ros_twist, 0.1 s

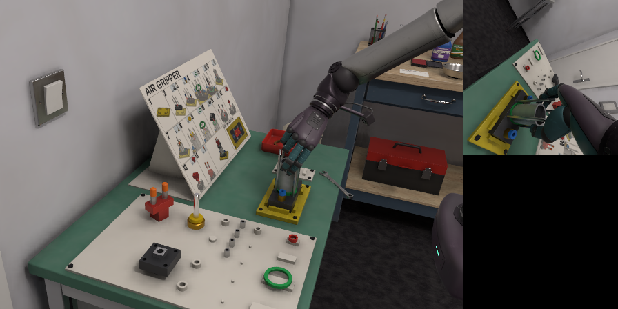R 490 -42 102, 44 -1 -90, 1 100 -1, 40, tips 15 18 124, 24 74 125, 6 74 125, -10 42 56, -22 42 51. Base. Camera 344 881 588, 27 -85 -46, -94 -33 6

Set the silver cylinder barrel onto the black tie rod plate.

twist: {linear: {x: 0.000, y: 0.000, z: 0.000}, angular: {x: 0.00, y: 0.00, z: 0.00}}
gripper: {position: 0.025}
thumb: {thumb_x: -0.002, thumb_y: -0.068, thumb_z: 0.017}
index: {index_x: 0.006, index_y: 0.040, index_z: 0.006}
middle: {middle_x: 0.002, middle_y: 0.032, middle_z: 0.003}
ring: {ring_x: 0.000, ring_y: 0.000, ring_z: 0.000}
little: {little_x: 0.000, little_y: 0.000, little_z: 0.000}
cmd_vel: {linear: {x: 0.000, y: 0.000}, angular: {z: 0.00}}
